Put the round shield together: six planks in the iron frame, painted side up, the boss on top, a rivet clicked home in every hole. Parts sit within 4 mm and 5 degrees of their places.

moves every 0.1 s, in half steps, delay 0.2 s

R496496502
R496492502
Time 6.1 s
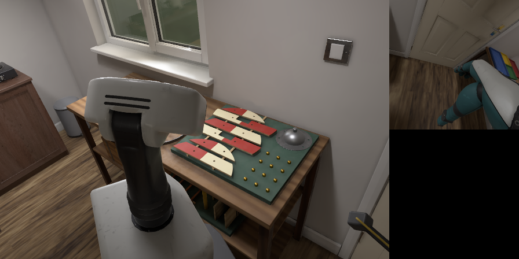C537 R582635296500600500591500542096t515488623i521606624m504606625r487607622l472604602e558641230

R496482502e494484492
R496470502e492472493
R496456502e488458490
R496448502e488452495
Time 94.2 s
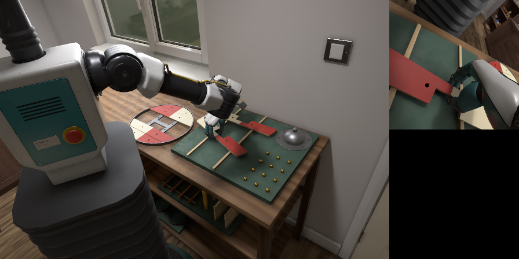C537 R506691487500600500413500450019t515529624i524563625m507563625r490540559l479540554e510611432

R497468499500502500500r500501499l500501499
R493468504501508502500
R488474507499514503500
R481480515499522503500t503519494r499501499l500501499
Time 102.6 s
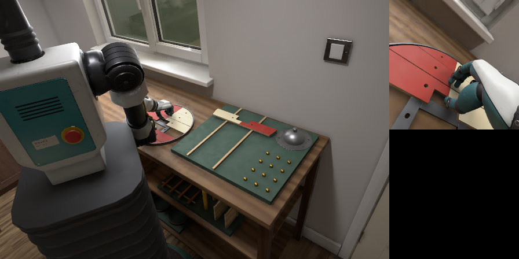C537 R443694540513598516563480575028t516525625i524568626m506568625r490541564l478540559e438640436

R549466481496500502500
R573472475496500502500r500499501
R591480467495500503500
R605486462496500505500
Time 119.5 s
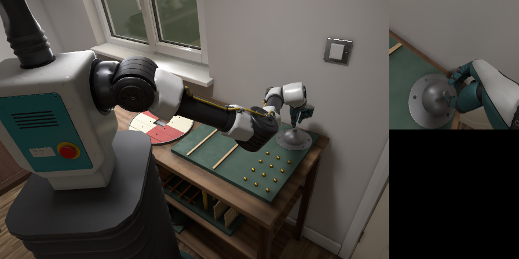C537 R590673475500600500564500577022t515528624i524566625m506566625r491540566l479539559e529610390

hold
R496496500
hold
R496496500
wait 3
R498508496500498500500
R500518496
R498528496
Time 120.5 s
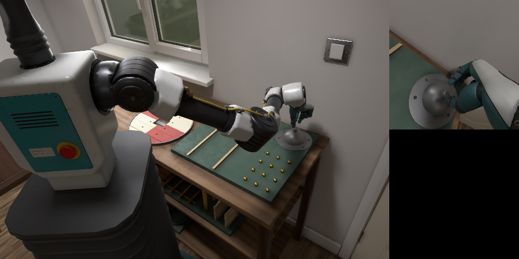C537 R590673475500600500564500576022t515528624i524566625m506566625r491540566l479539559e529611391

R497528499
R496524497
R497514499
hold
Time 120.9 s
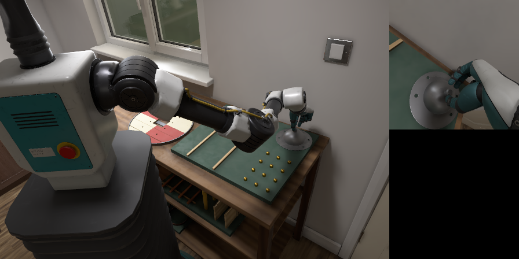C537 R590678475500600500564501577022t515528624i524566625m506566625r491540566l479539559e526613393

hold
R497496499
Rt500505500i500495500m500496500
hold
Rt500505500i500495500m500496500
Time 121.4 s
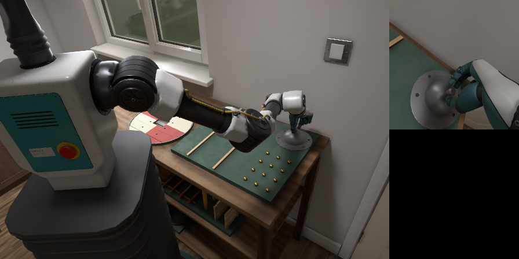C537 R590681475500600500564500577022t515528624i524566625m506566625r491540566l479539559e525614394

Rt500499500i500495500m500496500
Ri500495500m500496500
Ri500494500m500495500
Rt501502500i500499500m500499500
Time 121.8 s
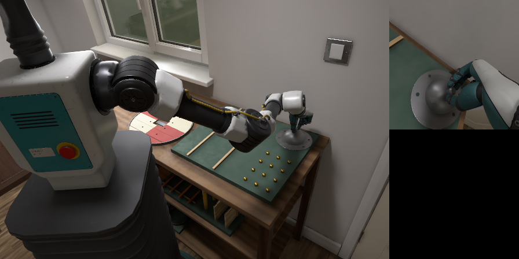C537 R590681475500600500564500577014t515531625i524559626m506561625r491540566l479539559e525614394

Rt501509498i499497499m500498499r500500499l500500499
Rt501515496i498495497m500496497r500500497l500500498
Rt502517495i498493497m499494497l501500497
Rt501513496r500500497
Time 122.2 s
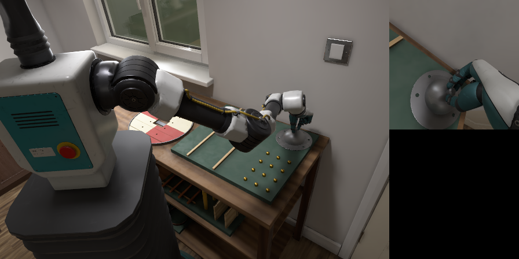C537 R590681475500600500564500577011t515531625i524556626m506558625r491540566l479539559e525614394

Rt501509497i499495498m500496498r499500497l501501497
hold
Rr500500497l500500498
Rl500500498
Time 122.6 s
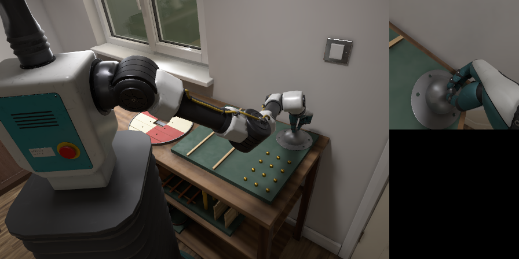C537 R590681475500600500564500577009t515533624i524556625m506558625r490540562l479539556e525614394

Rr500501497l500500498
hold
R496494497l500501499
R496492497
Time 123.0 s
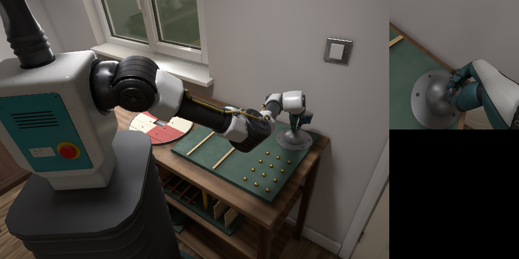C537 R590681475500600500564500577010t515532624i524556625m506558625r490540558l479540553e525614394

Rt500510497r500501499l500501499
hold
hold
R497486499r499501499l500501499
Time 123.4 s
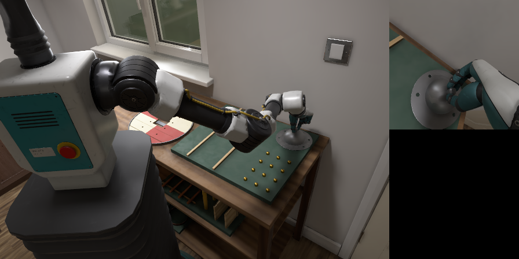C537 R590681475500600500564500577010t514533624i524556625m506559625r490541557l478541552e525614394

R497478499
R497468499
R496464497
R496454497t501511497m500494498r500501500
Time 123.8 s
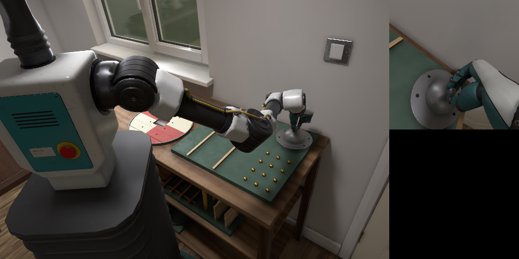C537 R590679475500600500564500577010t514533624i524556625m506559625r490542556l478542551e526614393

R496452497t502513496i499494498m499493497
R497458499t502514496i499493498
R497472499
R497482499
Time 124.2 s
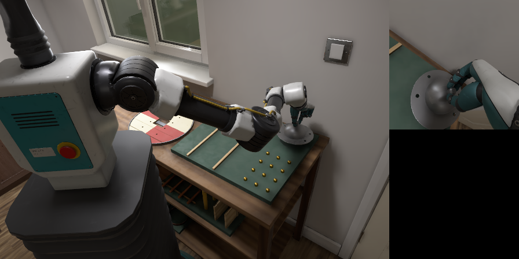C537 R590672475500600500564500577009t514533624i524556625m506559625r490543556l478542551e529610390

Rm500492497
hold
hold
hold
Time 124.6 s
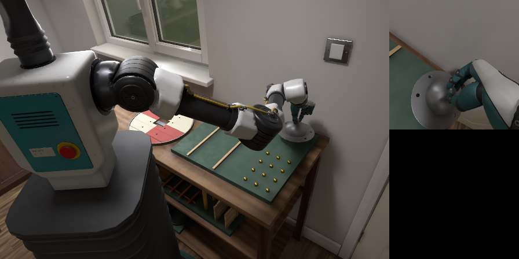C537 R590670475500600500564500577009t514533624i524555625m506559625r490543556l478542551e531608389

hold
R496496497
hold
hold
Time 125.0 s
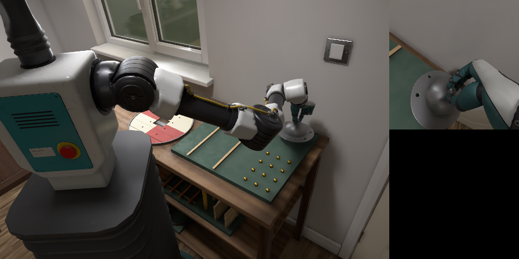C537 R590670475500600500564500577009t514533624i524555625m506558625r490543556l478542551e531608389

hold
hold
B500506500
B501517500
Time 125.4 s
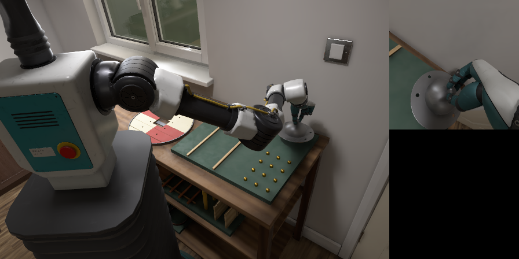C537 R590670475500600500564500577009t514533624i524555625m506558625r490543556l478542551e531608389

B501530500
B502542500
B502552501
B503559501
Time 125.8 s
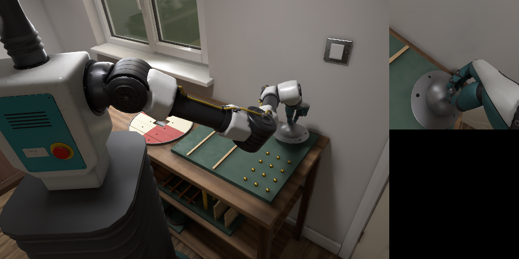C537 R583671475499600500564501577009t514533624i524555625m506558625r490543556l478542551e525608388

B503565501
B503566500
B503566500
B503563501
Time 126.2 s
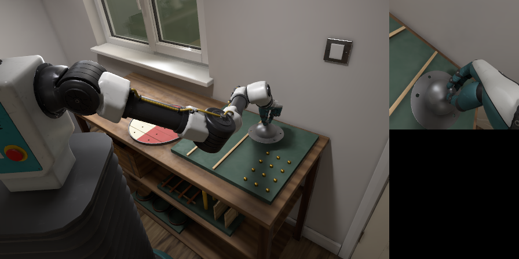C537 R556669477500600500564500577009t514533624i524555625m506558625r490543556l478542551e501608390

B502557501
B502551500
B502541500
B501529500
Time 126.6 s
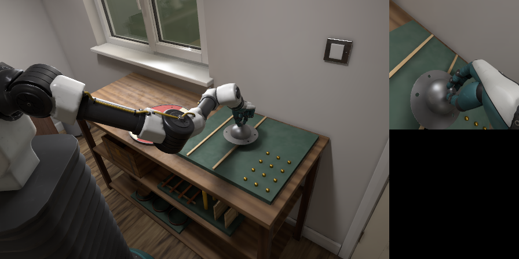C537 R533669478500600500563500577009t514533624i524555625m506558625r490543556l478542551e474608392

B500517500
hold
hold
hold
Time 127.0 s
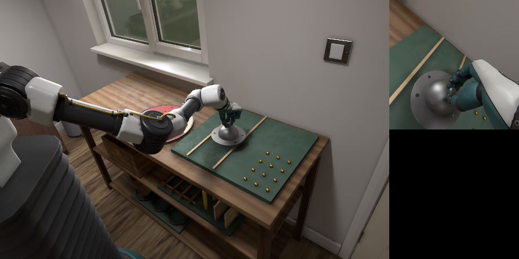C537 R519670479500600500563500577009t514533624i524555625m506558625r490543556l478542551e460608393

hold
hold
hold
Rt500513496m500492496
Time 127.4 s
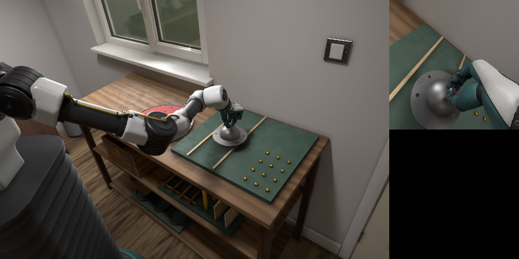C537 R521670479500600500563500577009t514533624i524555625m506558625r490543556l478542551e461608393

hold
hold
R482494509
R463492520
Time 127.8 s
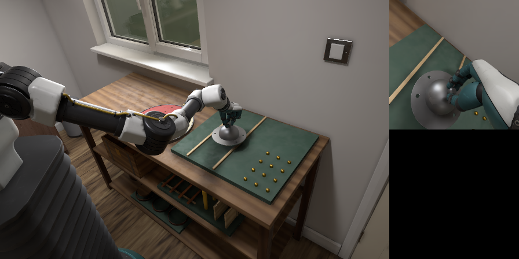C537 R520670479500600500563500577009t514533624i524555625m506558625r490543556l478542551e461608392

R437492536
R422494546
R408494556
R400494563
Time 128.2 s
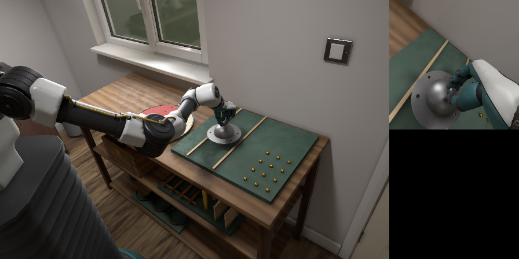C537 R512670483500600500563500577008t514533624i524555625m506558625r490543556l478542551e459610393

R395494567
R394496568
R394494568
R394494565
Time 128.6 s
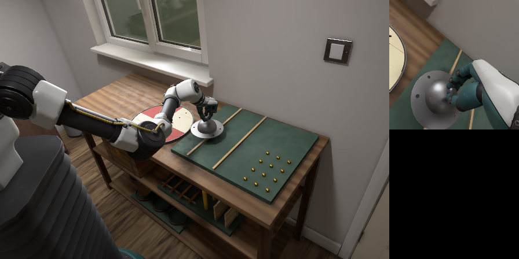C537 R494670495500600500564500577008t514533624i524555625m506558625r490543556l478542551e450620399

R394494565
R394496565
R396496564
R394496565
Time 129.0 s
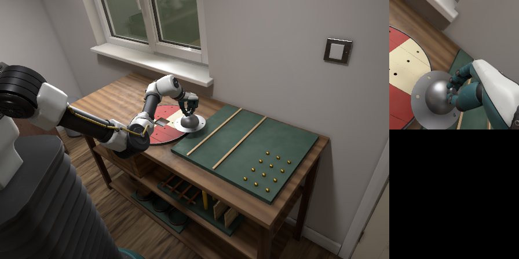C537 R474670508500600500564500577008t514533624i524555625m506558625r490543556l478542551e435629411

R395500563
R396506564
R402516559t502514496i498495498m500492496
R411522554
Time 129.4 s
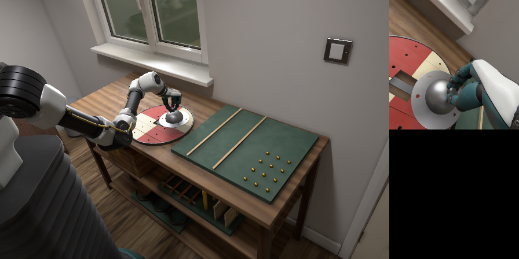C537 R454670521500600500564501577008t514533624i524555625m506558625r490543556l478542551e418631424

R430530542
R448528530
R471518513
hold
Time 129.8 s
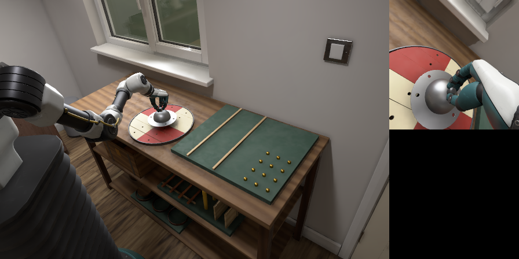C537 R438676531500600499564501577009t514533624i524555625m506558625r490543556l478542551e404629433

hold
R499494498
hold
hold
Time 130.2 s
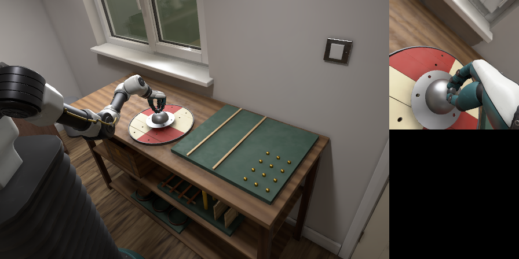C537 R436678532500600500563500577009t514533624i524555625m506558625r490543556l478542551e401628435

R497502499500502500500
R497508499502504499500
R497514499
R497514499
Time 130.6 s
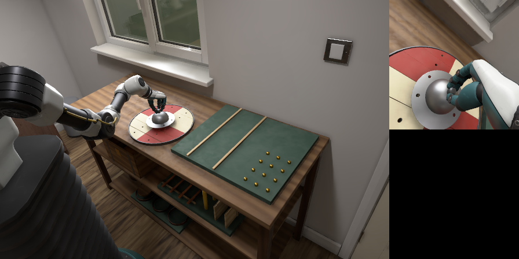C537 R436679533500600500564500577009t514533624i524555625m506558625r490543556l478542551e401628435

R498510496
R498506496
hold
hold
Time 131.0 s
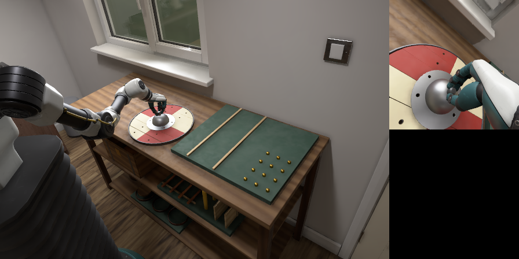C537 R436682533500600500565500576009t514533624i524555625m506558625r490543556l478542551e400628436

hold
R497496499
R497498499t501510497i499496499m500494497
Rt500504499i500499500m500498499
Rt500499500i500501500m500501500
Rt500497500i500503500m500503500
Rt500495500i500505500m500505500
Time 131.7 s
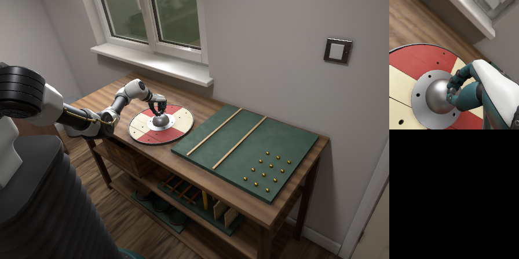C537 R436683533500600501565499576010t514533624i524556625m506559625r490543556l478542551e400628436

Rt501494500i500510500m500506500r500498503l501498504
R498496496t501498500i500508500r500499503l500499503
Ri500504500m500502500r500498506l501498505
Rr500500504
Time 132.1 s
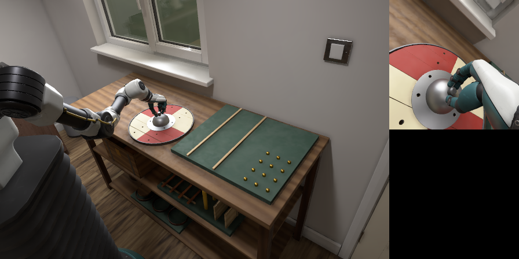C537 R436683533500600500565500576018t514529624i524560625m506563625r490543556l478542551e400628436

Rr500500504l500500502
Rr500500502l500500502
Rr500500502
Rr500500502l501499502
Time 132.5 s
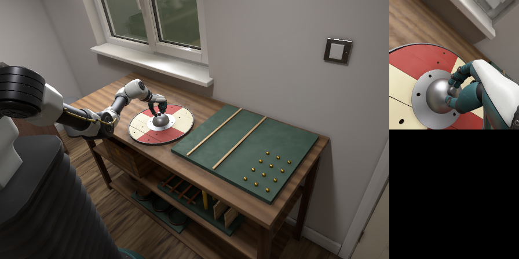C537 R436683533500600500565500576023t515527624i524566625m506566625r490541563l478540556e400628436

Rl501500502
R499490498t500488500i500512500m500512500r500499501
R499478498t500482500i500519500m500518500r500499501
R496468497
R496462497
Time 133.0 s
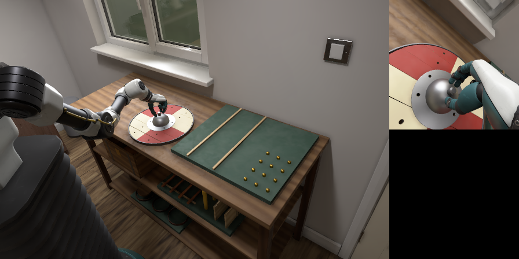C537 R436682533500600500565500576037t515521625i524573626m506573625r490541566l479539559e400628436

R496468497i500502500
R499480498m500501500
hold
hold
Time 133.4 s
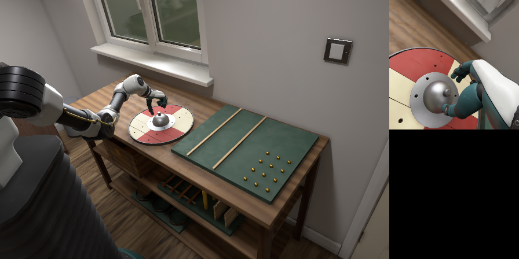C537 R435677533500600500565500576060t515510624i524585625m506584625r490540566l479539560e401628435

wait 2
Rt500498500i499503500m500495499
Rt500491501i496510501m499479490
Rt500484500i494517500m499466472
Rt500483498i494515498m500469458
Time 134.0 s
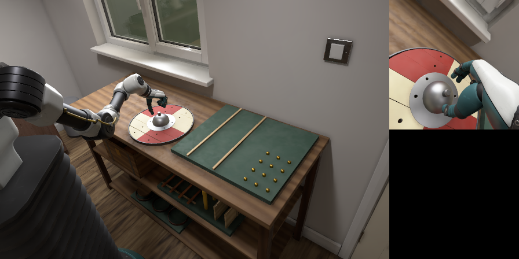C537 R436677533500600500565500576060t515508624i523587626m506580624r490540566l479539560e401628435

Rt500488498i495509498m501483467
hold
Rm500498493
Rm500500495
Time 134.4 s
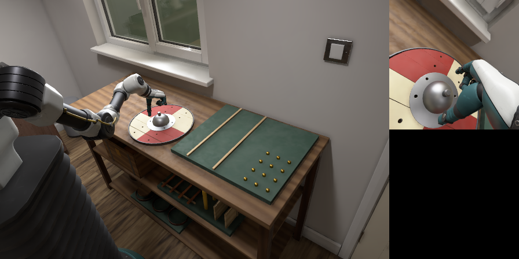C537 R436677533500600500565500576071t514489623i516605624m506544581r490540566l479539560e401628435

R500496496t501505501i500495501
R510496485499504498500t501511501i500488501
R526496472499508498500t500514501i500489500
R545496453499512498500t500512497i500493498
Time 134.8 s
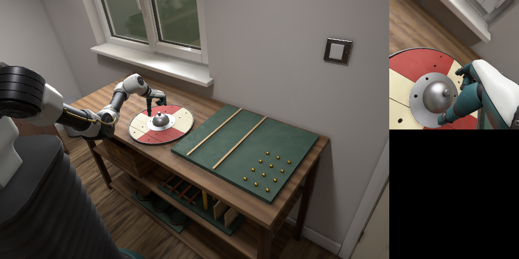C537 R436677533500600500565500576068t515489623i515601625m506544575r490540566l479539560e401628435

R560496438498514496500t500511491i500492488
R573496425498518496500t501512483i501489482
R581496418497518495500t501509486i501490485
R585496416495516496500t500511491i501490493
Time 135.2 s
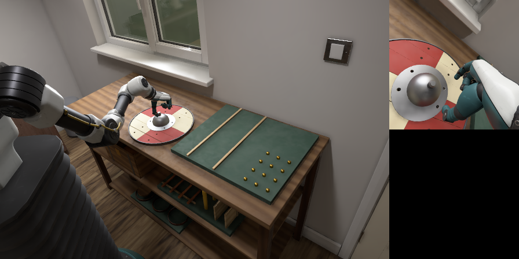C537 R445677523502600499571499571039t516509618i515583619m506544575r490540566l479539560e405632429

R585496416495514496500t500511497i501490499
R585496416495514496500t501512499i501490500
R584496415497512495500i501495500
R584496415497510495500t500499500i500499499
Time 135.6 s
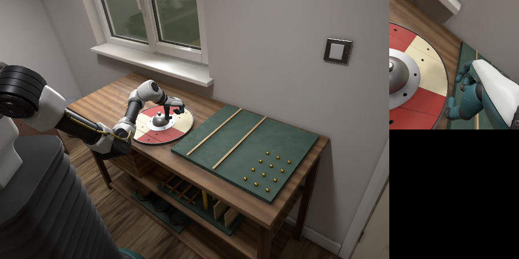C537 R462677507504600497578499562019t516523606i517570608m506544575r490540566l479539560e417635418

R584496415496506497500t500497499i501496498m500500498r500500499l500500499
R585496416496504497500t500499500i500498500m501500500r501500500l500499500
R585494416495502496500t501503500r500500501l500500501
R585496416t500503500i499501501m500500501r500500501l500500501
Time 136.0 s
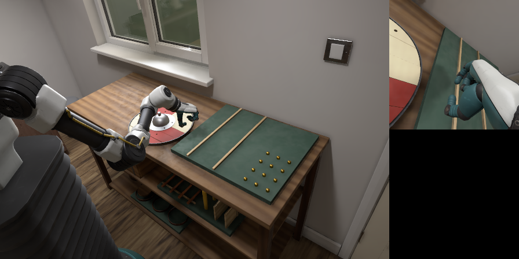C537 R479677491507600494582498558014t517525606i518565607m506544574r490540566l479539559e431633403

R585496416495500496500t500502499i500496499m500500499r500500499l500501499
R585496416495498496500t500501500i500499500m499500500r500500499l500500499
R586496415495496496500t500502499i500498499m500500499
R585496416498492496500t500500501i500502501m500500501l500500501
